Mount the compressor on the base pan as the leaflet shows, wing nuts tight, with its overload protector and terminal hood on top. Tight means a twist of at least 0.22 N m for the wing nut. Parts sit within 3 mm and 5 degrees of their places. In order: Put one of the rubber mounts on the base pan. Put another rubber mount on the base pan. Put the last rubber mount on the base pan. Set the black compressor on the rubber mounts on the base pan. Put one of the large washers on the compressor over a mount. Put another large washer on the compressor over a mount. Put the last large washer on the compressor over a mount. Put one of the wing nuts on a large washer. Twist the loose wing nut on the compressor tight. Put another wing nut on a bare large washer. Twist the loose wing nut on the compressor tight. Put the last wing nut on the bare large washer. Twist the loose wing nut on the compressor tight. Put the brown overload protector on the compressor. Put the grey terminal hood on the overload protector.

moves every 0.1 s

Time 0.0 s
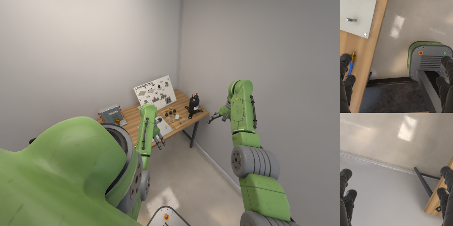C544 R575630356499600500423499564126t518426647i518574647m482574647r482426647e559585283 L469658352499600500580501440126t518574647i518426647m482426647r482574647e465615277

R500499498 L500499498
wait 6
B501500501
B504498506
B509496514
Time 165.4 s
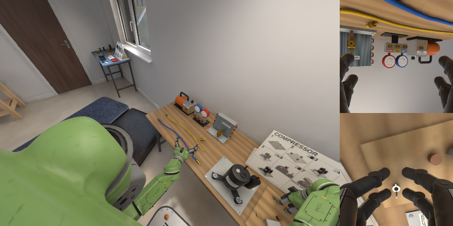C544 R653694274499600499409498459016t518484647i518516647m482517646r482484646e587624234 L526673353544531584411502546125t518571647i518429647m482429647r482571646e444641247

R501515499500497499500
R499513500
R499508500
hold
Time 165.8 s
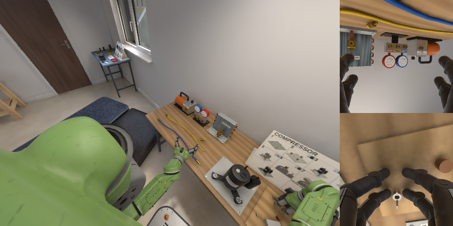C544 R653700274499600498410499457016t518484647i518516647m482517646r482484646e587625234 L526673353544531584411502546125t518571647i518429647m482429647r482571646e444641247

hold
hold
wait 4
R498499500
hold
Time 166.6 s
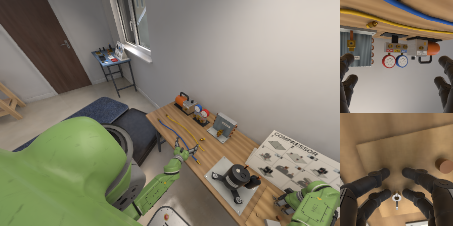C544 R653700274500600499410499457016t518484647i518516647m482517646r482484646e587625234 L526673353544531584411502546125t518571647i518429647m482429647r482571646e444641247

hold
hold
Rt500506499i500495500m500495500r500505500
hold
Rt500506500i500495500m500495500r500505500
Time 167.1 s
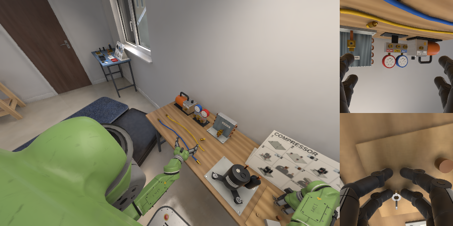C544 R653700274500600499410499457009t518488646i518513647m482514647r482487647e587625234 L526673353544531584411502546125t518571647i518429647m482429647r482571646e444641247

Rt500504500i500495500m500495500r500505500
Rt500504500i500495500m500495500r500505500
Rt500505500i500495500m500495500r500505500
R498494500500499500500t500504500i500495500m500495500r500505500
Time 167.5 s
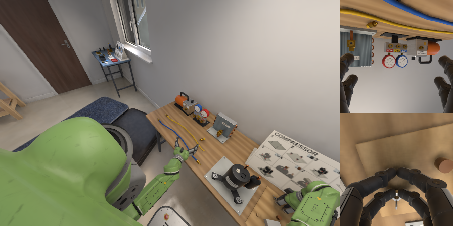C544 R653700274500600499410499457000t518494647i518508647m482509647r482492647e587625234 L526673353544531584411502546125t518571647i518429647m482429647r482571646e444641247

R497487502500497500500t500501499i500497498m500497498r500503498
R490483509500491500500t500505497i500491495m500491495r500509495
R480482519500481500500t500509494i500484491m500484491r500516491
R473484529500472500500t500512493i500481490m500481490r500519490
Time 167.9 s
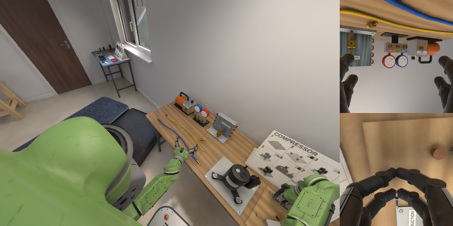C544 R647693281500600499420500439000t518495646i518506646m482507646r482493646e584625235 L526673353544531584411502546125t518571647i518429647m482429647r482571646e444641247

R470484536500466500500
R468486540500463501500
R466488541500462501500
R465489541500462500500
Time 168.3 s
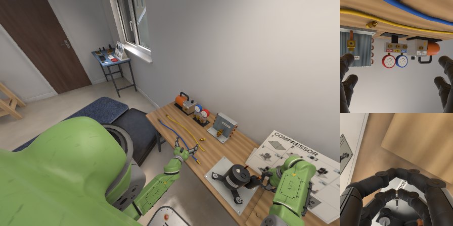C544 R635688296501600499458499409000t518495645i518505645m482507646r482493646e579623242 L526673353544531584411502546125t518571647i518429647m482429647r482571646e444641247

R464490539500462500500
R466491536500464500500
R471493533501468501500
R478498526501475501500
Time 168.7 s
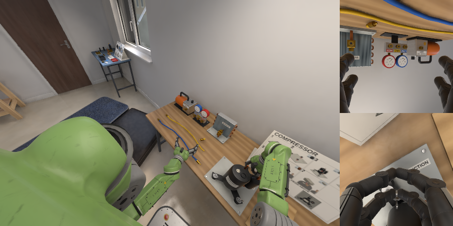C544 R620685314501600499515499401000t518495645i518505645m482507646r482493646e574619249 L526673353544531584411502546125t518571647i518429647m482429647r482571646e444641247

R484503518500483500500
R490504511500491500500
R496502504501496500500
hold
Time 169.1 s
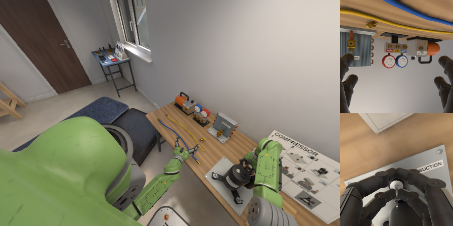C544 R616686318502600499527498404000t518495645i518505645m482507646r482493646e573618253 L526674353544531584411502546125t518571647i518429647m482429647r482571646e444641247

hold
hold
hold
R499501500
R498502501
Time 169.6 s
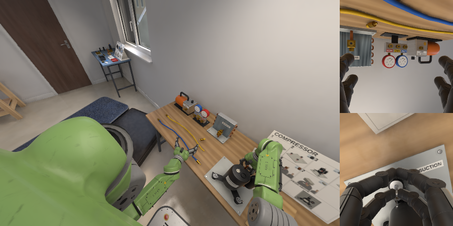C544 R616686318502600499527499404000t518495645i518505645m482507646r482493646e573618253 L526673353544531584411502546125t518571647i518429647m482429647r482571646e444641247

R498502501
R499502499
R500502498
R500502498
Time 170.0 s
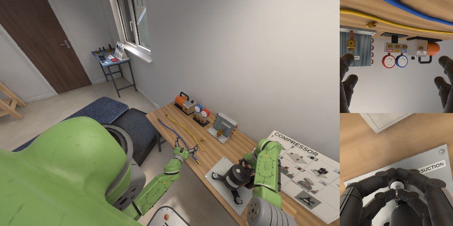C544 R616688318502600499527499404000t518495645i518505645m482507646r482493646e573619253 L526673353544531584411502546125t518571647i518429647m482429647r482571646e444641247

R500502499
R499502500
R499501500
R499500498
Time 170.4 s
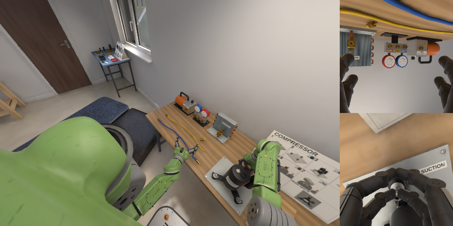C544 R615689318501600499527499404000t518495645i518505645m482507646r482493646e573619253 L526673353544531584411502546125t518571647i518429647m482429647r482571646e444641247

R499501498
R499501499
R499501500
hold
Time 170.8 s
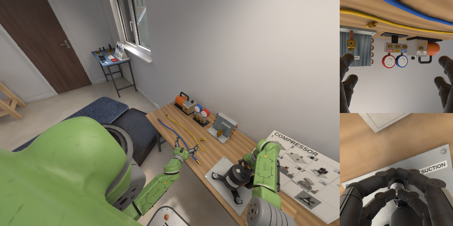C544 R615689318502600499527499404000t518495645i518505645m482507646r482493646e573619253 L526673353544531584411502546125t518571647i518429647m482429647r482571646e444641247

hold
hold
R499503499t500518490i500474484m500473484r500527484
R499506499t500523486i500467477m500466477r500534477
